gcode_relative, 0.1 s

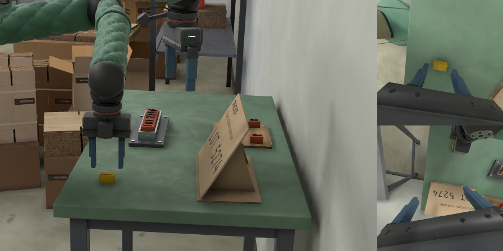R 622 -401 279, 0 0 -100, 0 100 0, 110. L 486 -289 51, 0 0 -100, 93 -38 0, 55. Camera 98 -1664 625, 38 87 -32, 92 -39 4

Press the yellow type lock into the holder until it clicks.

G4 P0
